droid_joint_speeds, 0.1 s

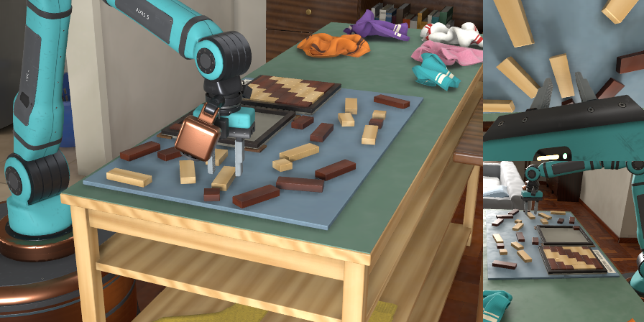R joints 34 13 95 0 72 60, 658 -400 37, 0 0 -100, 100 -7 0, 45. Camera 938 -1744 612, -17 91 -38, 98 18 -1

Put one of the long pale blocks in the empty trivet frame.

[0.00, 0.00, 0.00, 0.00, 0.00, 0.00, 0.59]
